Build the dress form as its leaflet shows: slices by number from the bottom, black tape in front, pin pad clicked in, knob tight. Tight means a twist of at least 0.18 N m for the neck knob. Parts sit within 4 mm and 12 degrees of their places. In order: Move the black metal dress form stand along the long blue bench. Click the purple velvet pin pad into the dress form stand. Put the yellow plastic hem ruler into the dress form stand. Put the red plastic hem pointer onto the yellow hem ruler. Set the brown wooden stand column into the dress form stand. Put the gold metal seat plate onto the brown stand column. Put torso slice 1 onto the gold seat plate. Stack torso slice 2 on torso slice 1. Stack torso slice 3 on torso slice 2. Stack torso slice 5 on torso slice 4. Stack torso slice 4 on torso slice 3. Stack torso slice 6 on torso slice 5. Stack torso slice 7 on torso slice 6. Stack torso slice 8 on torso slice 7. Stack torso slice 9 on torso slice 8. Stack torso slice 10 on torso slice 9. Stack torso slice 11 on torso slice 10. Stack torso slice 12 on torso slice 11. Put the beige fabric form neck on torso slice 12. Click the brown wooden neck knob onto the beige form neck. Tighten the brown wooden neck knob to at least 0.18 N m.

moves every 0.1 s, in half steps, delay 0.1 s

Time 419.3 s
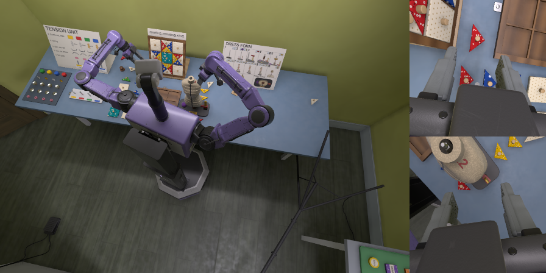C569 R495741430473594522564500577057e559695351 L387786499551585487483495402051e328741428

R640564466 L370566551502472538500
R640564466 L370566551502472538500
R639566468 L370566551502474538500
R639568468e533598435 L370566551502474538500
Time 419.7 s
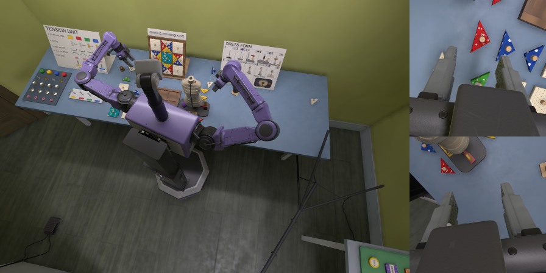C569 R519751425473594522564500577057e568708339 L364797508533594494501494400051e328741429

R639570468 L370566549502474538500
R639570468 L370566549502472538500
R639568468 L374564547504474536500
R639566468 L388556543505476532500
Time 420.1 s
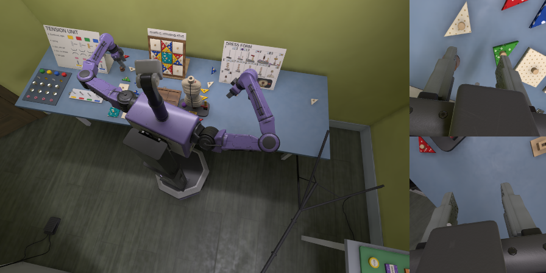C569 R540761421473594522564500577057e573723329 L345807515515599498516496401051e330743432

R637564468 L406546536503482528500
R625560469 L437530525503488520500
R607552474
R573538481
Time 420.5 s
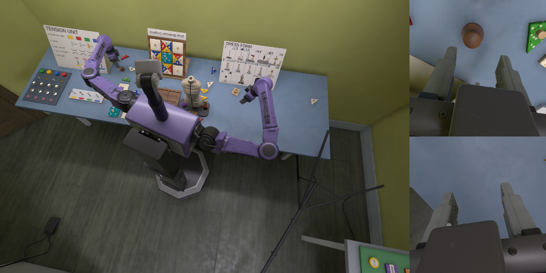C569 R558769417473594522564500577057e574734323 L331814520502600499525499403051e334745437

hold
hold
hold
hold
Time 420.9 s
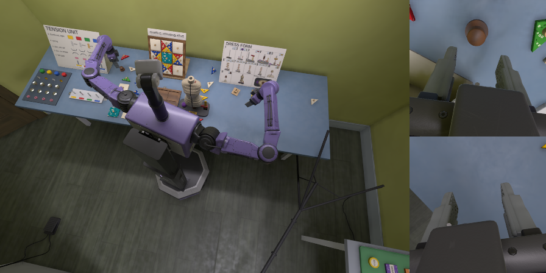C569 R567774415474594522564500577057e573737321 L330815520500600500526500403051e334745438

hold
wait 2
L506524504
L514546509
L516564511
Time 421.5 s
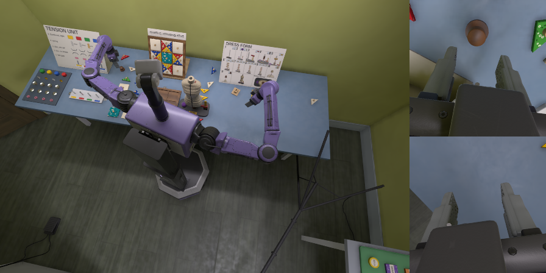C569 R567774415474594522564500577057e573737321 L330815520500600500526501403051e334745438

L516566509
L508560506500498500500
L506554502
L502538500
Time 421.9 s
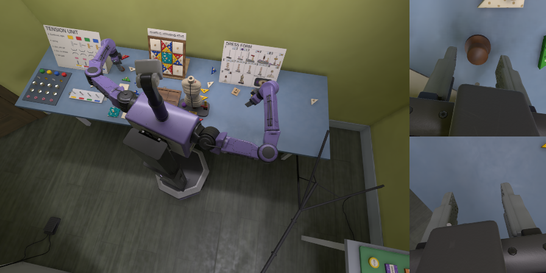C569 R567774415474594522564500577057e573737321 L332825522500600500526500403051e337747441

hold
hold
hold
hold
